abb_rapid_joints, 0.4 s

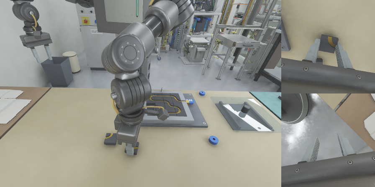R joints 115 51 -125 130 -69 3 -86, 405 -340 994, 0 0 -100, 94 -33 0, 45. L joints 89 7 -129 40 -62 28 -134, 677 233 881, 0 0 -100, 100 9 0, 38. Torso joints 784. Base. Camera 924 325 1265, -79 -22 -57, -28 96 2
T_ROB_R: MoveAbsJ [115.1,51.0,-124.9,130.0,-68.8,2.5,-85.8], vmax, fine, tool0;
T_ROB_R: g_MoveTo 45.1;
T_ROB_L: MoveAbsJ [88.8,6.8,-128.7,40.4,-61.7,27.8,-133.6], vmax, fine, tool0;
T_ROB_L: g_MoveTo 38.1;
Set_torso [783.8];
Set_base [0.0,0.0,0.0];

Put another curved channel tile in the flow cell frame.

T_ROB_R: MoveAbsJ [115.1,50.9,-124.9,130.2,-68.8,2.5,-85.6], vmax, fine, tool0;
T_ROB_L: MoveAbsJ [94.8,11.9,-123.7,52.2,-66.0,23.4,-129.0], vmax, fine, tool0;
T_ROB_L: g_MoveTo 27.1;
Set_base [0.1,0.0,0.0];
